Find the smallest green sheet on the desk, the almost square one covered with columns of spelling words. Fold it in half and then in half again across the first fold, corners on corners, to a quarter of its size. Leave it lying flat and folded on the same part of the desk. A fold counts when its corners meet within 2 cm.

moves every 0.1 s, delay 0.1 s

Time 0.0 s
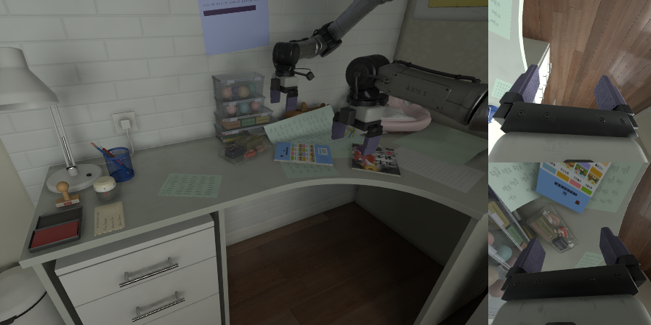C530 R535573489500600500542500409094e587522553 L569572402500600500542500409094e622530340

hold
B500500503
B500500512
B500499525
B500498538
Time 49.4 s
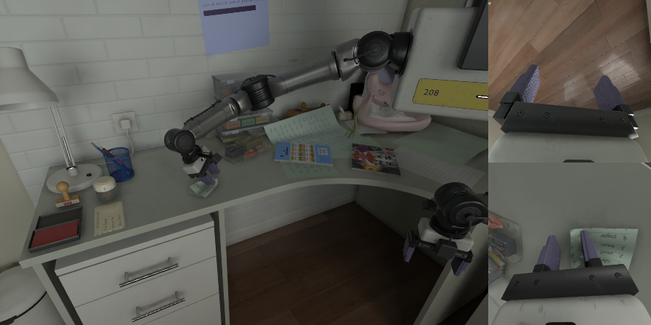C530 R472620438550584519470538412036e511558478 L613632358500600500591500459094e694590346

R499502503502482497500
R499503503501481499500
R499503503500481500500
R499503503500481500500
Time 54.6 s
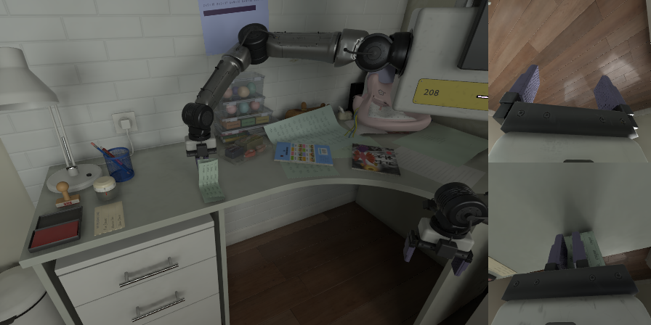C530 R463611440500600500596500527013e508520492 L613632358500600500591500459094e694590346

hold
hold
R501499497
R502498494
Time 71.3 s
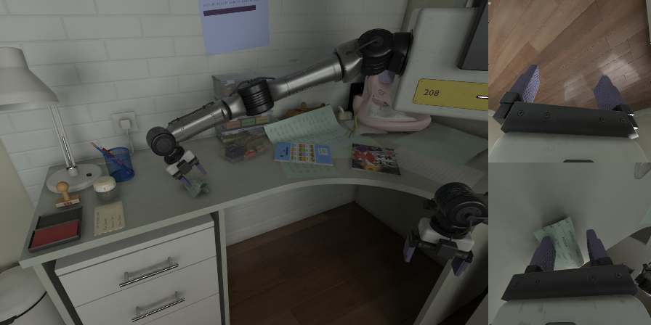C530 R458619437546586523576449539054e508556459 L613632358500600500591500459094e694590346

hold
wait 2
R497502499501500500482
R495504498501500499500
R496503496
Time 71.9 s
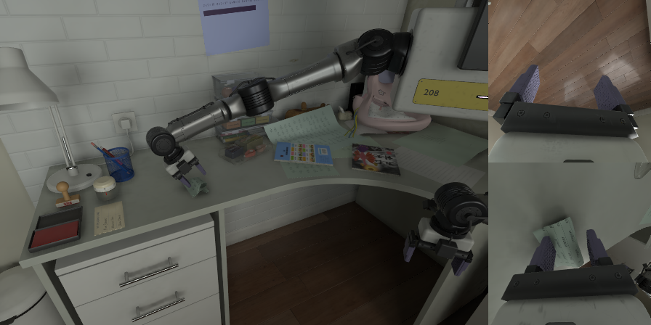C530 R458619437546586523576448539054e508556457 L613632358500600500591500459094e694590346

R498502497500500499500
hold
R500501501
hold
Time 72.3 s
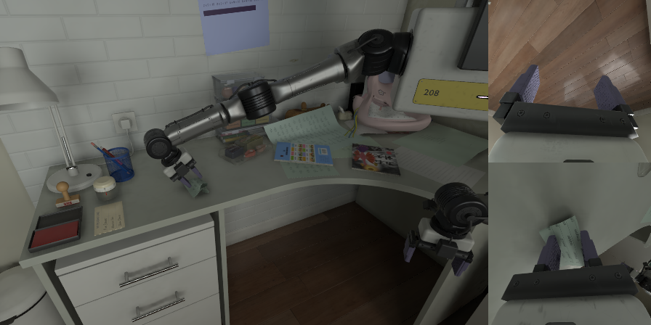C530 R457620435547585523576447539036e509556448 L613632358500600500591500459094e694590346

hold
hold
hold
R499503500498500505494
R498504500496500510500
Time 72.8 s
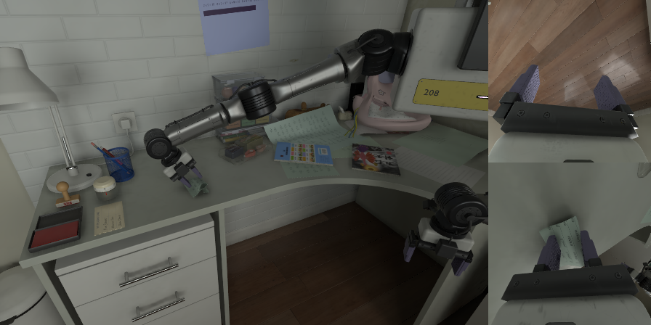C530 R456620436547585523576447539036e509555448 L613632358500600500591500459094e694590346

R499504502494500513500
R501504501492500514492
R502504500491500515500
R502504500491500516500
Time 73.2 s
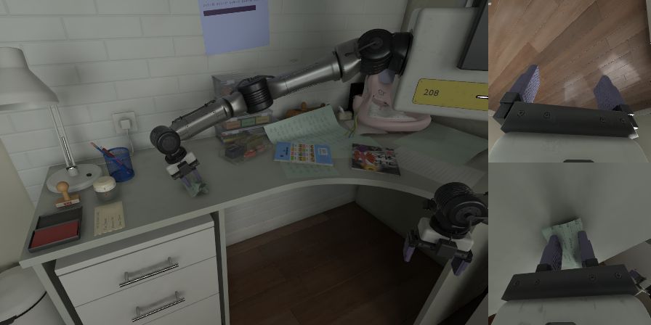C530 R456622436532593517583464542028e509555468 L613632358500600500591500459094e694590346

R501505500491501516500
R501505500491501515500
R501506500492500513500
R501506500494500510500
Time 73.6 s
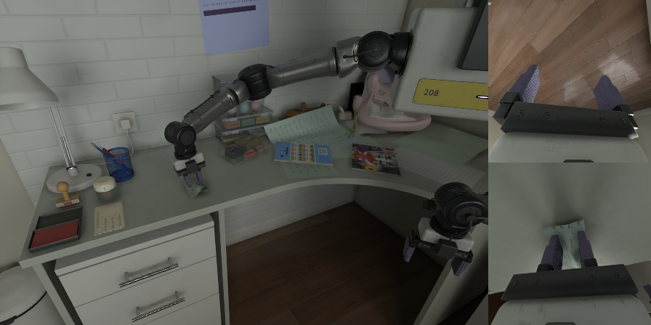C530 R456623436510599505589489545028e509548484 L613632358500600500591500459094e694590346

R502506500496500506500
R502505500
hold
hold
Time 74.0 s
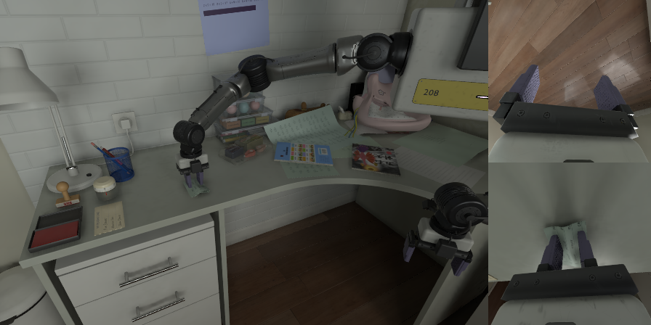C530 R456624436500600499589501545028e509543488 L613632358500600500591500459094e694590346

R502504500500500499497
hold
hold
R502504500500500500497
hold
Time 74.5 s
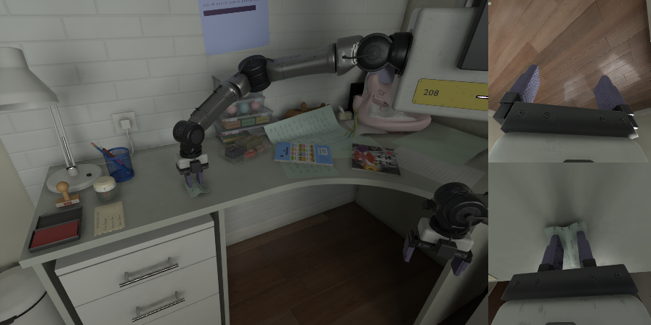C530 R456624436500600499589500545026e509543488 L613632358500600500591500459094e694590346

R502505501501500500497
hold
R502504501500500499500
hold
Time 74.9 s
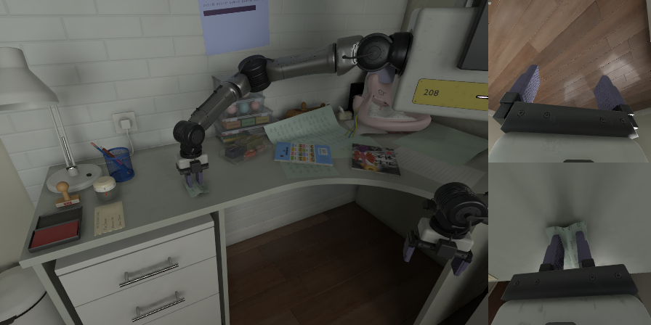C530 R456624436499600500589501545024e509543488 L613632358500600500591500459094e694590346

hold
R502505500500500499497
hold
hold
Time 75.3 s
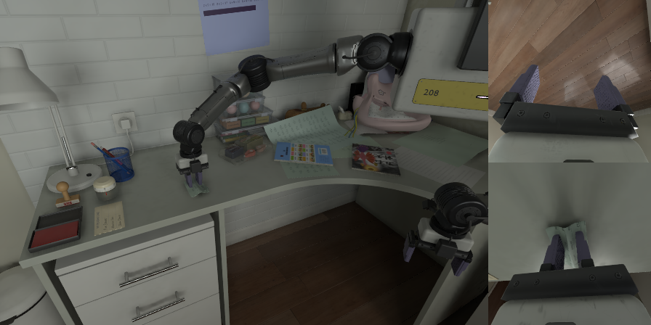C530 R456624436500600499589501545022e509543488 L613632358500600500591500459094e694590346

R502504501501499500496
R501504501501499500496
R501504501500500499496
R502504500500500499500
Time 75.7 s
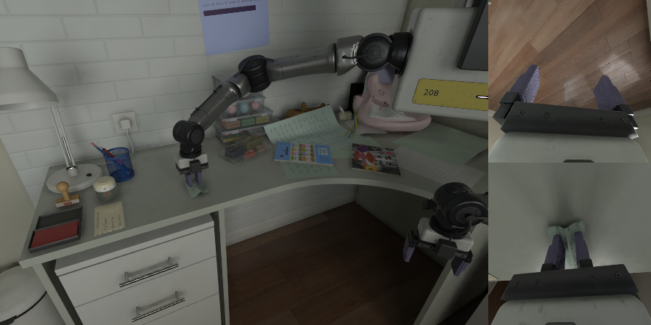C530 R456624436499600500589501545020e509543488 L613632358500600500591500459094e694590346

R502504501500500500496
hold
R502504500500500499505
R502505500501500499505
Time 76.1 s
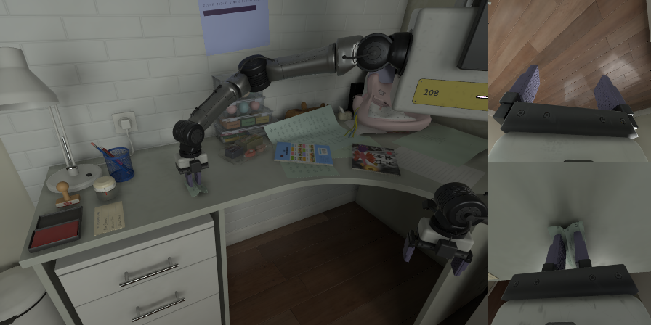C530 R456624436499600499589501545018e509543488 L613632358500600500591500459094e694590346

hold
R503505501501500500505
hold
R503505501500500499505
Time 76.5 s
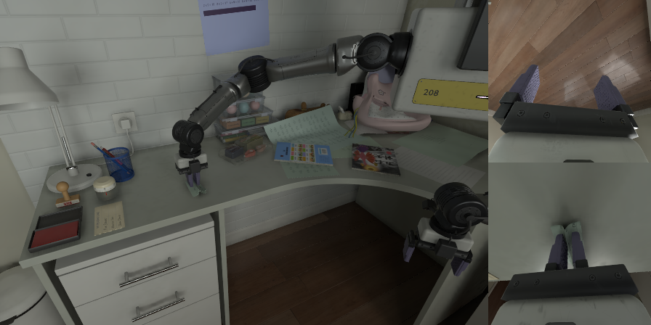C530 R456623435499600500589501545011e509543488 L613632358500600500591500459094e694590346

hold
R502505501500500499505
R502504501500499500526
R501503500
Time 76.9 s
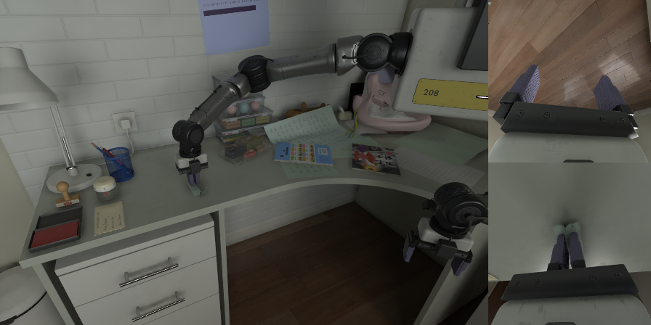C530 R456623436500600499589500545007e509543488 L613632358500600500591500459094e694590346

R501501500
R501500500
R501499500
R500499500
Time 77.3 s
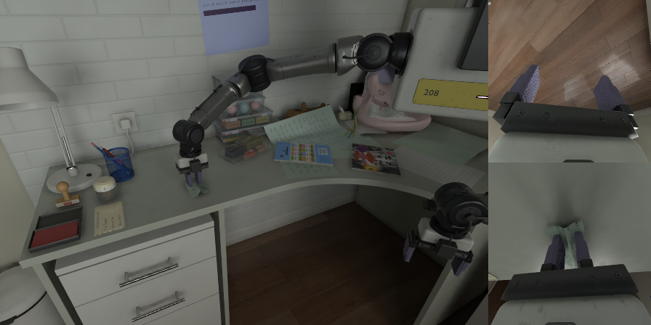C530 R456623436500600499589501546025e509543488 L613632358500600500591500459094e694590346

R500499500
R500498500
R500497500
R500496500
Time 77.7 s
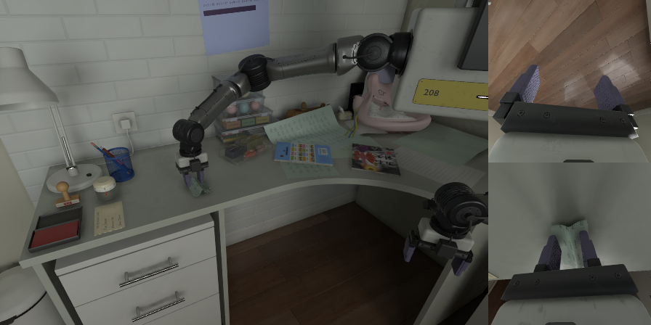C530 R456623436500600499589500546035e509542488 L613632358500600500591500459094e694590346

R500494500
R499493500
R499493500
hold
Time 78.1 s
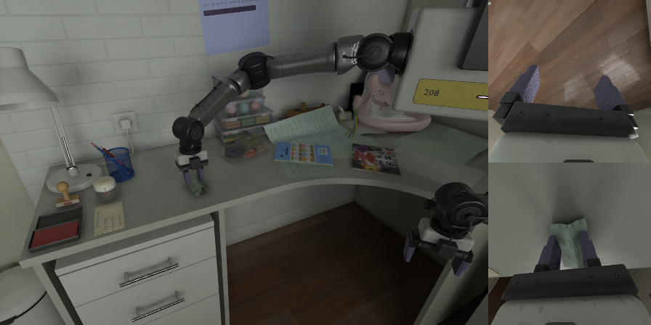C530 R456620436500600499589501546035e509541488 L613632358500600500591500459094e694590346

hold
hold
hold
hold
R502496502500500500490
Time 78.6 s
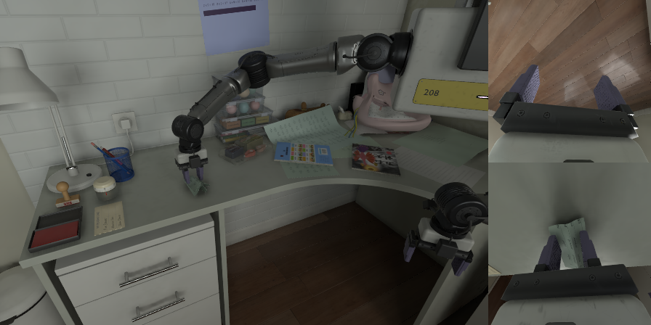C530 R456619436500600499589501546035e509540489 L613632358500600500591500459094e694590346

R505494502500499500490
R505494500500499500487
R505496497500499499500
R504498496500499500500
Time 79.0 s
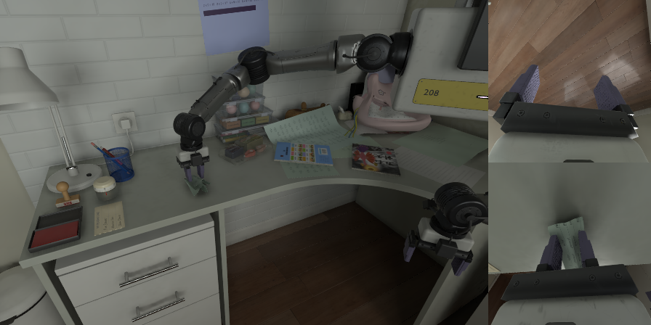C530 R457618436500600499589501546026e508537490 L613632358500600500591500459094e694590346

R502499496500498500500
R501500498
hold
hold
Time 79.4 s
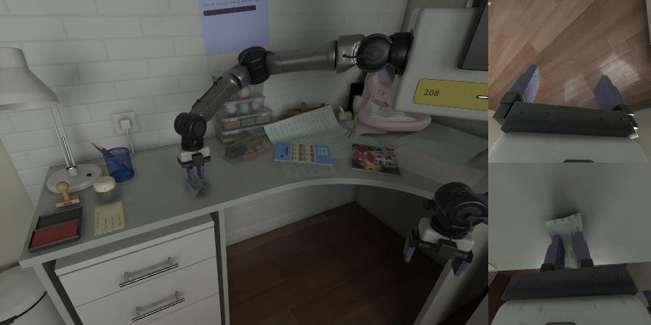C530 R458617434500600499588500548022e508537489 L613632358500600500591500459094e694590346

R500504499
R501507499
R501509499
R500508500
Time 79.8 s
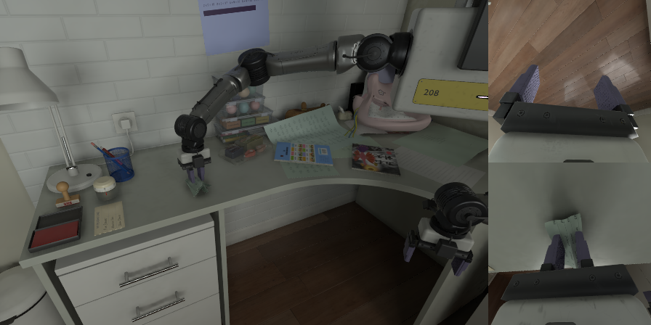C530 R459619434500600499588500548022e509538489 L613632358500600500591500459094e694590346

R500507499
R500505499
hold
hold
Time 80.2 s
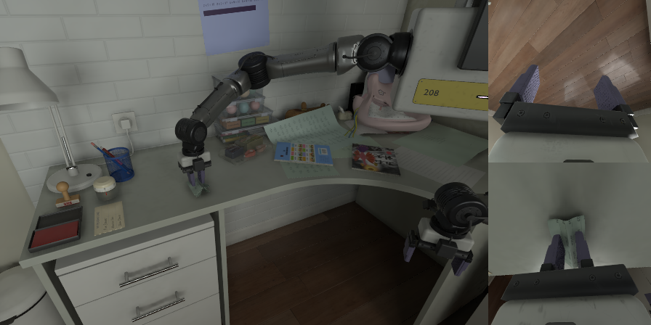C530 R459621434500600499588500548022e509541489 L613632358500600500591500459094e694590346

hold
R500500500500502500497
R500501500500504500500
R501501500500504500500
R501500501500503500500
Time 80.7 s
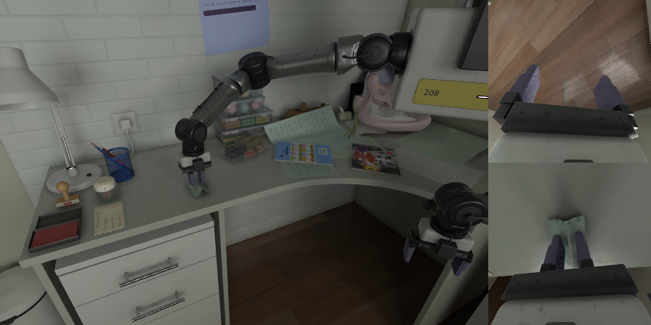C530 R459622434500600499589500546021e509541489 L613632358500600500591500459094e694590346

R500500501500502500497
R500500500
R500500499500500500497
hold
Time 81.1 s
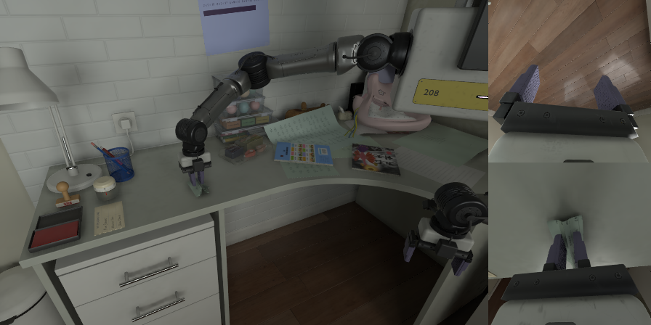C530 R459622434500600499590500543016e509541489 L613632358500600500591500459094e694590346

R500501500500500500497
hold
R500501500500500500497
R500501500
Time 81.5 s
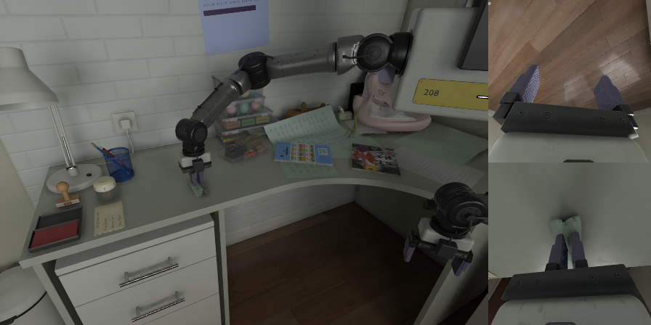C530 R459622434500600499590500543011e509541489 L613632358500600500591500459094e694590346

R500501500500500500497
R500501500
hold
hold
R504501502504500493500
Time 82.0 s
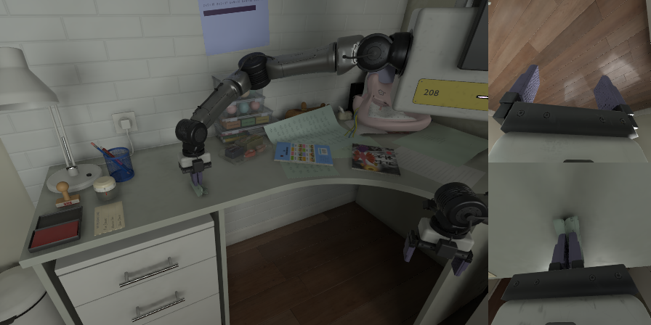C530 R459622434500600499590500543004e509541489 L613632358500600500591500459094e694590346

R507500504507500486508
R509500504509500483500
R509500504509500482500
R509500504509500482500
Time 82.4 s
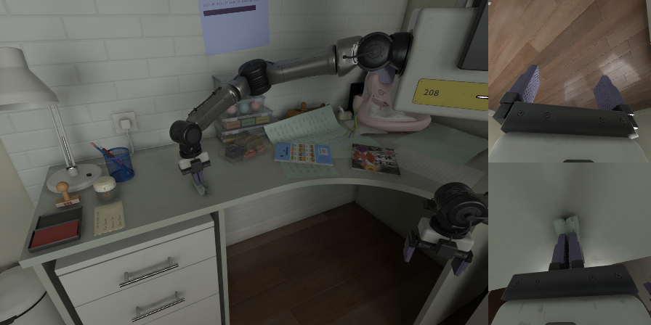C530 R461622435515599507589483542004e509547485 L613632358500600500591500459094e694590346

R508500504508500483508
R507500503508500484500
R506501503508500484500
R505501502508500485500
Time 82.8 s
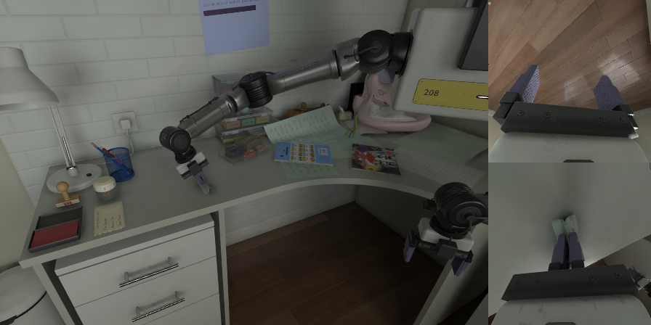C530 R464622437539590518581457539005e509555474 L613632358500600500591500459094e694590346

R503502501507499487500
R502502500504499492500
R501502500502500496500
R500502501
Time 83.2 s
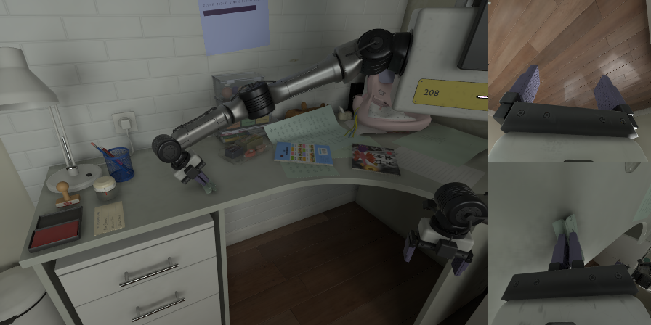C530 R466622437555580525572440535005e510559460 L613632358500600500591500459094e694590346

R500502501
hold
hold
R500503500501500499490
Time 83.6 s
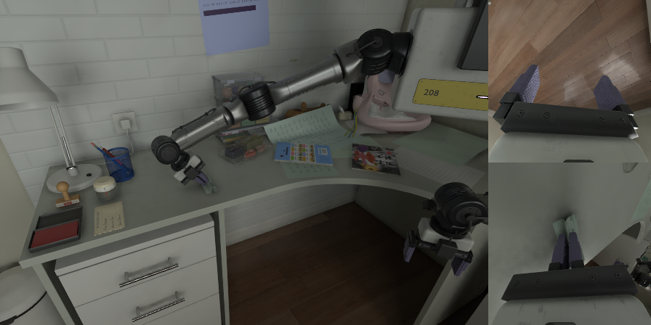C530 R465622437556579526571438534004e510559458 L613632358500600500591500459094e694590346

R500503500501500498500
R501503500502500497500
R501503501502500497500
hold
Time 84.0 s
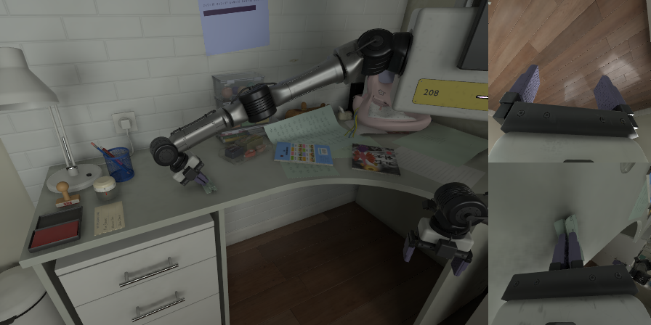C530 R465622437559576527569435533003e510560454 L613632358500600500591500459094e694590346

hold
hold
R501502500497500505500
R499499500495500511500
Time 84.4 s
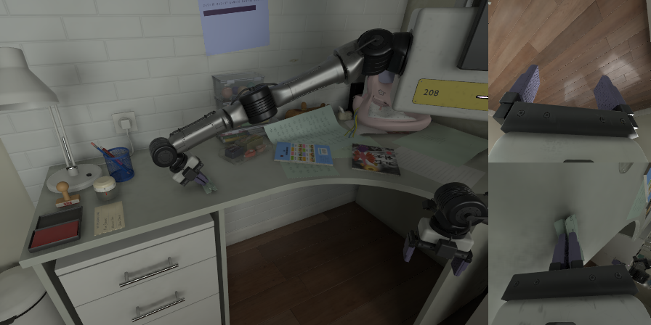C530 R465622437559576528568435533003e510559450 L613632358500600500591500459094e694590346

R498498501493500515500
R496498499491500517500
R495499497490500518500
R495499496490501518500
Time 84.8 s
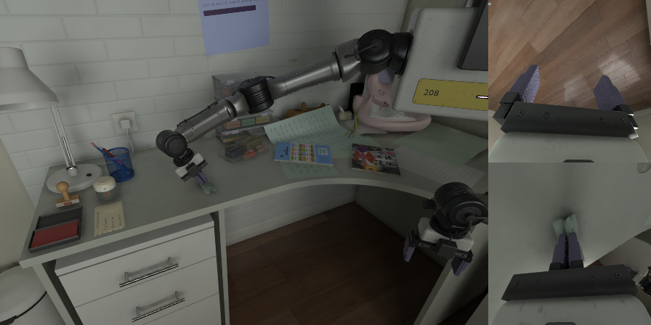C530 R464622437541589520580454539003e509557470 L613632358500600500591500459094e694590346

R495499497491501517500
R495499497491500517500
R494500497491500518500
R494500497491500518500
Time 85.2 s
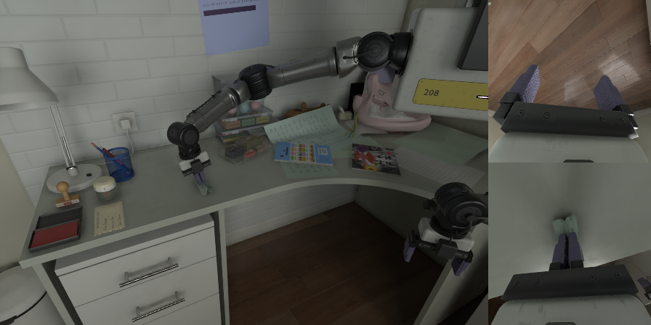C530 R462622436517598508589481542003e509549483 L613632358500600500591500459094e694590346

R495500497491500517500
R495500497491500517500
R495500497491500517500
R494500497491500517500
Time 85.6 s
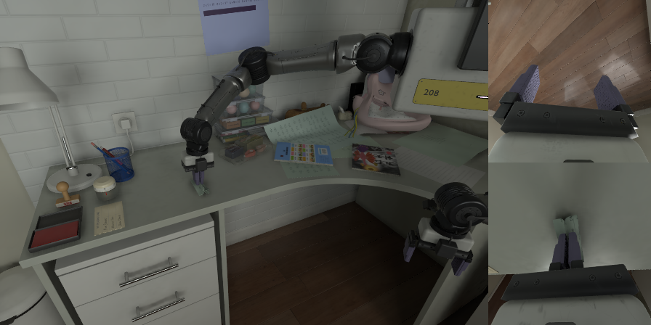C530 R460621435492600496590509543003e509537491 L613632358500600500591500459094e694590346

R494500498491500518500
R495501498491500518500
R497501498492500517500
R497501498492500517500
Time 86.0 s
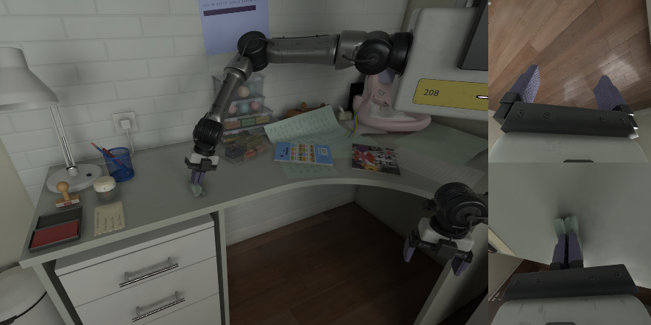C530 R457622434467593485584536540003e508526491 L613632358500600500591500459094e694590346

R497501498492500516500
R498501499492500515500
R499502499493500513500
R499502499494500510500
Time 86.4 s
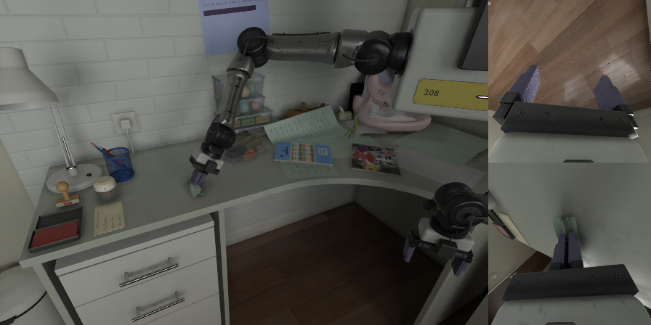C530 R457622433448582475574558535003e508523491 L613632358500600500591500459094e694590346

R500503499497500506500
hold
R499502500
R499502500
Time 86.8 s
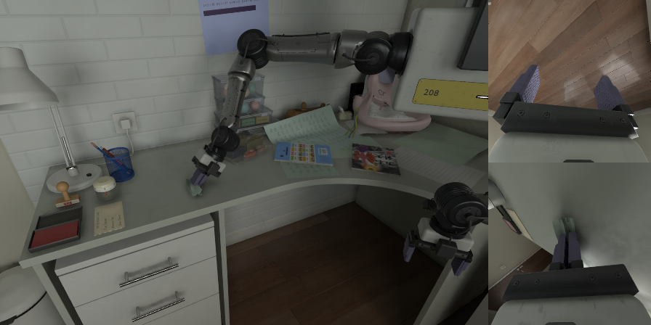C530 R457622433442577472569564533003e508524492 L613632358500600500591500459094e694590346

hold
R499502500
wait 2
R500500500503501494500
R500499501505501489500
R500498501507500486500
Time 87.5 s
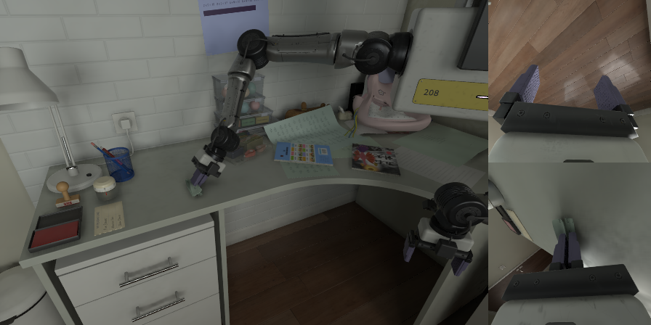C530 R457622433444578473571562534003e508524492 L613632358500600500591500459094e694590346

R501498501508500484500
R501498501508500483500
R502499500508500483500
R502500500509500482500
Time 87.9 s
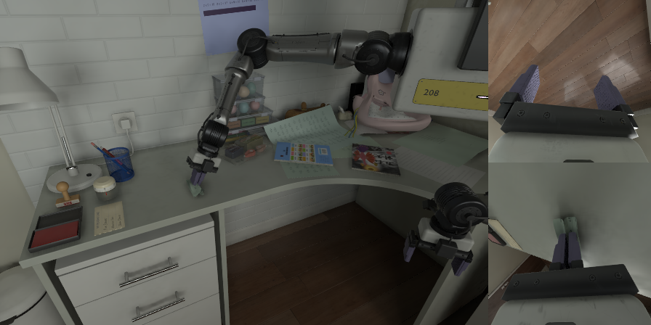C530 R457622434462591482582542539003e508524491 L613632358500600500591500459094e694590346

R503501500509500482500
R502501500508499482500
R502500501508499483500e503532493
R502501500506500487500
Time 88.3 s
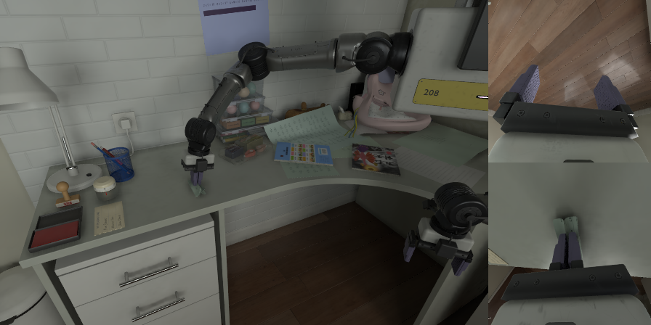C530 R458622434487599494589515542003e509536491 L613632358500600500591500459094e694590346

R502501500504500493500
R501501500502500497500
hold
hold
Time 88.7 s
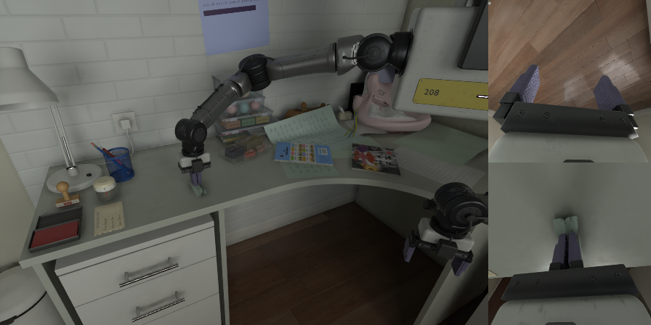C530 R458622434500600500590500543003e509543489 L613632358500600500591500459094e694590346

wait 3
R500501501
hold
R499501501
hold
hold
